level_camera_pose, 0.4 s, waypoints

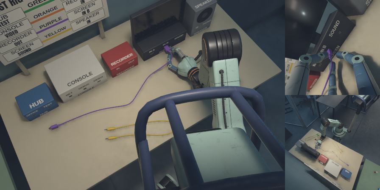R 118 1074 719, -50 26 83, 13 97 -22, 25, tips 0 -21 146, 17 10 146, -17 10 146. Base. Camera 1113, -2 90 43, 100 2 0
R530769430450526583513597478025t500500500i500500500m500500500 B500500500

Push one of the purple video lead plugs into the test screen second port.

R536763428453539579520592467026t500499500i502501500m498501500 B499500500
